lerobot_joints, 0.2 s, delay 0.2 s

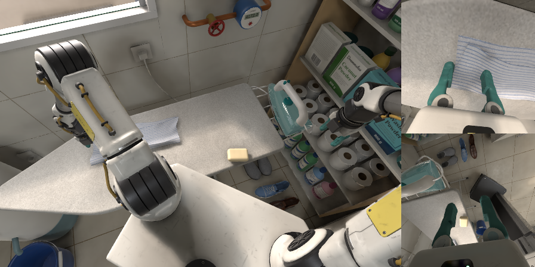R joints 31 31 31 107 -21 47 -124, 464 -211 1080, 0 0 -100, -71 -70 0, 44. L joints 60 55 -18 102 35 30 -60, 163 562 918, 1 -2 -100, 66 -75 3, 50. Torso joints 799. Camera 1 29 1682, 43 20 -88, 42 -91 0
{"right_j1.pos": 30.7, "right_j2.pos": 31.5, "right_j3.pos": 30.6, "right_j4.pos": 107.1, "right_j5.pos": -21.0, "right_j6.pos": 46.8, "right_j7.pos": -123.8, "right_grip.pos": 61, "left_j1.pos": 59.6, "left_j2.pos": 55.4, "left_j3.pos": -18.4, "left_j4.pos": 102.0, "left_j5.pos": 34.9, "left_j6.pos": 29.5, "left_j7.pos": -60.4, "left_grip.pos": 69, "t1.pos": 798.7}

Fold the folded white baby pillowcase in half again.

{"right_j1.pos": 30.7, "right_j2.pos": 31.5, "right_j3.pos": 30.6, "right_j4.pos": 107.1, "right_j5.pos": -21.0, "right_j6.pos": 46.8, "right_j7.pos": -123.8, "right_grip.pos": 61, "left_j1.pos": 61.1, "left_j2.pos": 59.2, "left_j3.pos": -16.6, "left_j4.pos": 100.0, "left_j5.pos": 35.8, "left_j6.pos": 27.1, "left_j7.pos": -61.3, "left_grip.pos": 69, "t1.pos": 798.7}
